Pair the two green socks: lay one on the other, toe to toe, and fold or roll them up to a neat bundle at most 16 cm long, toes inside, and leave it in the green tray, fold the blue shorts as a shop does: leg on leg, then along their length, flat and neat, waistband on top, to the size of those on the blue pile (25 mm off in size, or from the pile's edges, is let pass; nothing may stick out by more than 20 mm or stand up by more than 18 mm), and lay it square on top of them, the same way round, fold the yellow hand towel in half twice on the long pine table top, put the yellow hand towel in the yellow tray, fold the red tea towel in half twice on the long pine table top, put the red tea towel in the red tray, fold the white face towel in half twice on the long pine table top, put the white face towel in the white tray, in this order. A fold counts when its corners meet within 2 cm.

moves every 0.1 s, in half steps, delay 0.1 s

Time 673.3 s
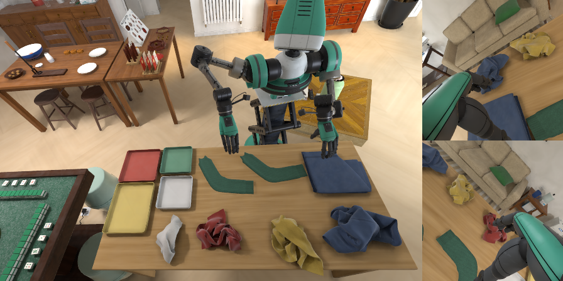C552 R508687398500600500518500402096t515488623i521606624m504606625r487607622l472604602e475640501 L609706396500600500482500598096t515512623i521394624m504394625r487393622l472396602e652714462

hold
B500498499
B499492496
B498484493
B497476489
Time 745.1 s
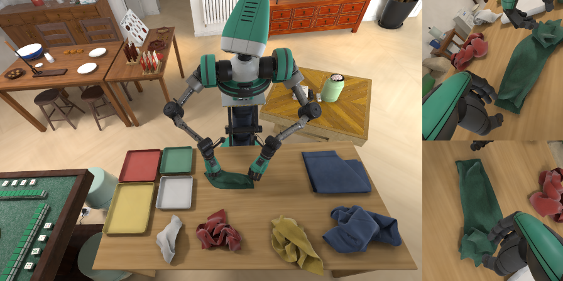C552 R480755403480593532549537421027t515526624i521567625m504568625r488568622l472569610e425703474 L537756391499600500572500570027t515474624i521432625m504432625r488432622l472430609e620714461

R481484529477496485500
R484490525481496488500
R489494521488496490500
R492498514493498494500
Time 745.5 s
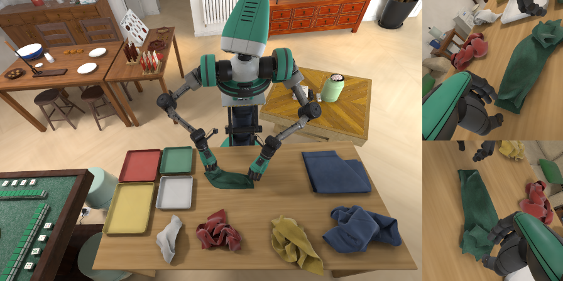C552 R476751409489598515554518418027t515526624i521567625m504568625r488568622l472569610e415698487 L537756391499600500572500570027t515474624i521432625m504432625r488432622l472430609e620714461

R496500506497500497500
hold
hold
R500502500499500498500t500497500i500503500m500503500r500504500l500504500 L502498499500504500500t500503500i500497500m500497500r500496500l500497500
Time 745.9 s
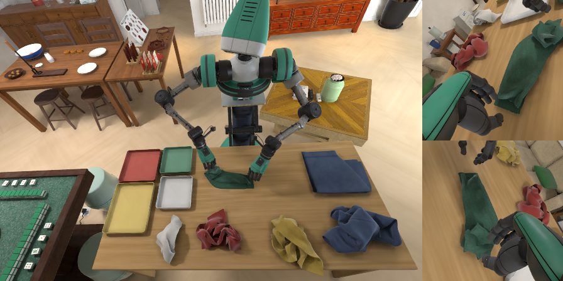C552 R475751410492599511555514418027t515526624i521567625m504568625r488568622l472569610e413696490 L537756391499600500571500570027t515474624i521432625m504432625r488432622l472430609e620714461

R501504502497500499500t500491500i500509500m500509500r500509500l500510500 L506498500500508500500t500509500i500491500m500491500r500491500l500491500
R501508502495502498500t500489500i500511500m500511500r500511500l501512500 L513498500500516500500i500492500
R500510500492502495500i500509500 L516496498500522500500
R498514501489504493500 L521494499500528500500
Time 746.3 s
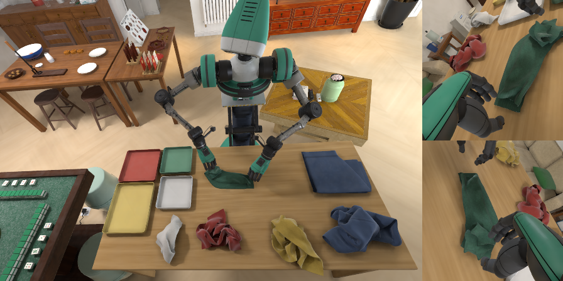C552 R475752410493599509555511417041t515519624i521575625m504575625r488576622l472578610e412696491 L539756391500600500576500565040t515480624i521425625m504425625r488425622l472423610e621713461

R499518503486504492500 L525494499500534500500
R501520504486504490500 L527494498500536500500
R499518503486504490500 L526492497500536500500
R499518503486504492500 L525492497500536500500
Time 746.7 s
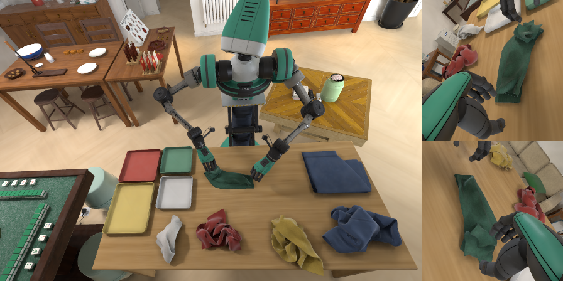C552 R475756410499600500553501415049t515515624i521579625m504579625r488579622l473582610e411694496 L544755391500600500589500546044t515483624i521424625m504423625r488424622l472421609e624710460

R499520503486504492500 L525492499500538500500
R501520502486504490500 L525492499500538500500
R499518503486504490500 L525494499500536500500
R499516503488504492500 L523494498500530500500
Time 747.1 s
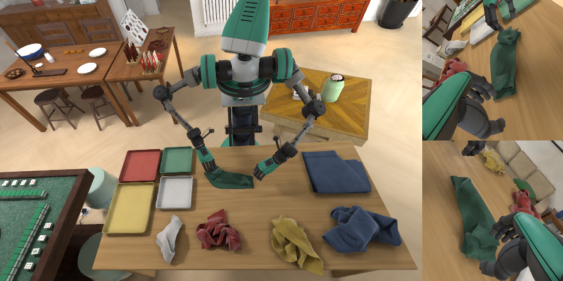C552 R476760410506599490550489414049t515515624i521579625m504579625r488579622l473582610e409693499 L549753390500600500598500520044t515483624i521424625m504423625r488424622l472421609e624708459

R501514502492502495500 L518494497500526500500
R500510500492502496500 L512496498502518499500
R500506500 L508500499502510499500
L504500500
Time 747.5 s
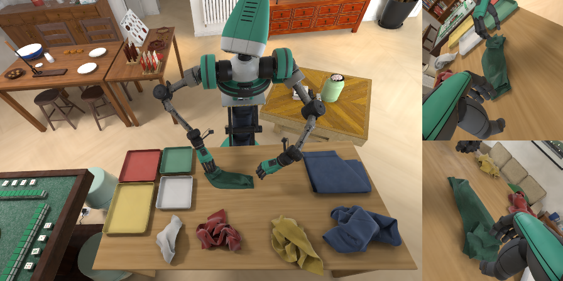C552 R476763410510598483548480415049t515515624i521579625m504579625r488579622l473582610e409693502 L553752390499600500600501501044t515483624i521424625m504423625r488424622l472421609e622706457

L502498499500502500500
L500498500
hold
hold
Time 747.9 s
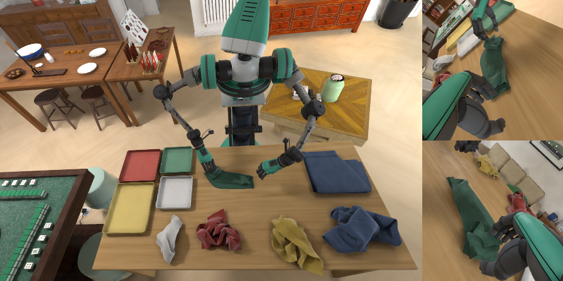C552 R476763410510598482548479415049t515515624i521579625m504579625r488579622l473582610e409694502 L554752390499600500600501498044t515483624i521424625m504423625r488424622l472421609e622706456

R501500502
R500504500
R500508500
R500512500
R498516501
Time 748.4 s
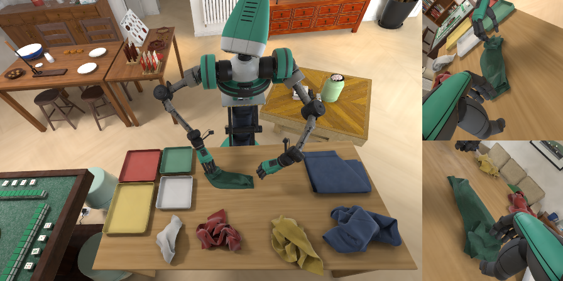C552 R476764410510598482548479415049t515515624i521579625m504579625r488579622l473582610e410694502 L554752390499600500600501498044t515483624i521424625m504423625r488424622l472421609e622706456

R498518501
R500518500
R502518499
R500516500
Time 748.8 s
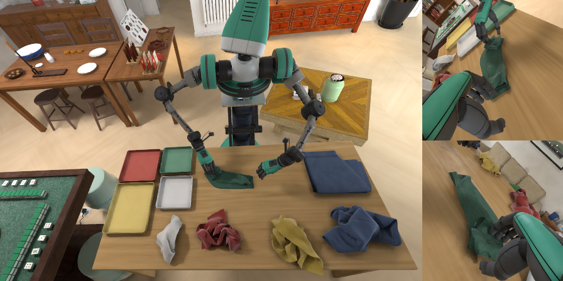C552 R476768410510598482548479415049t515515624i521579625m504579625r488579622l473582610e410696502 L554752390500600500600501498044t515483624i521424625m504423625r488424622l472421609e622706456

R500514500
R501510502
hold
R499508503m500501501
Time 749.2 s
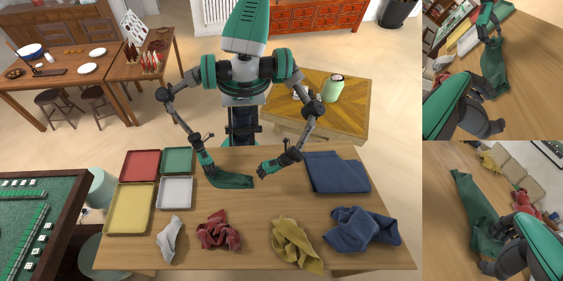C552 R476770410510598482548479415049t514515624i521580625m504579625r488579622l473582610e411698502 L554752390499600500600501498044t515483624i521424625m504423625r488424622l472421609e622706456

Rt501499500
hold
R500506500i500499500
Rt501498501
Rt501498501
Rt501498501
Rm501501500
Rt501504500i500495500m500495500r500495500l500497500
R502508499t500505500
R503508497502500499500i500495500m500495500r500495500
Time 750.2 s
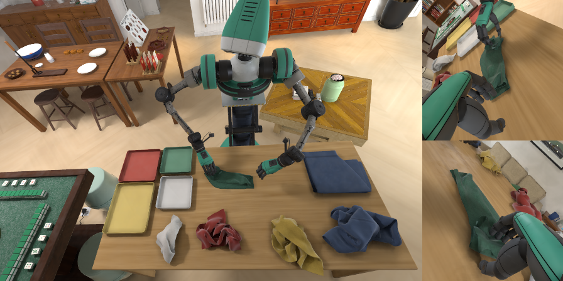C552 R476770410510598482548479415049t515515625i521579625m504579625r488579622l473581610e411698502 L554752390499600500600501498044t515483624i521424625m504423625r488424622l472421609e622706456

R502510495503500501500t500505500i500495500m500495500r500495500l500497500
R502510495503500501500t500505500i500495500m500495500r500494500
R502510495503500503500t500505500i500495500m500495500l500497500
R502510495505500502500t500505500i500495500m500495500r500494500l500497500e504504488
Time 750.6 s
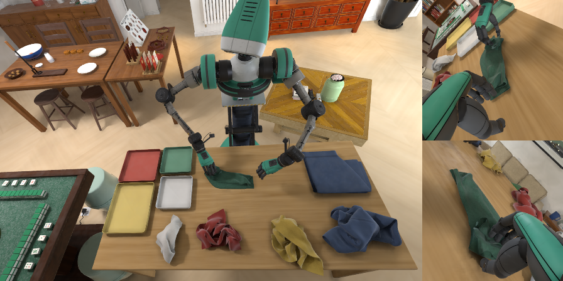C552 R476770409509598483548480414039t515519625i521573625m504573625r488572622l473577610e412699501 L554752390499600500600501498044t515483624i521424625m504423625r488424622l472421609e622706456

R502510495t500505500i500495500m500495500r500494500l500497500e504504488
R503512497505500502500t500505500i500495500m500495500r500494500l500497500e505506490
R503512497t500506499i500495500m500496500r500494500l500496500
R501512497505500502500t500506499i500496500m500496500r500494500
